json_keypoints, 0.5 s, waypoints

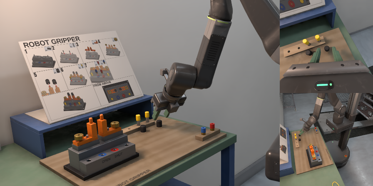R 574 -11 922, 56 -32 -76, -49 -87 1, 39. Base. Camera -28 998 1308, 55 -80 -25, -83 -55 -6
{"arm": {"points": [506.7, 28.1, 1013.7, 588.5, 15.3, 921.8, 559.3, -36.3, 922.2]}, "base": [0.0, 0.0, 0.000]}

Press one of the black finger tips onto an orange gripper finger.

{"arm": {"points": [507.5, 26.0, 1011.2, 589.8, 14.7, 919.6, 561.1, -37.2, 919.5]}}
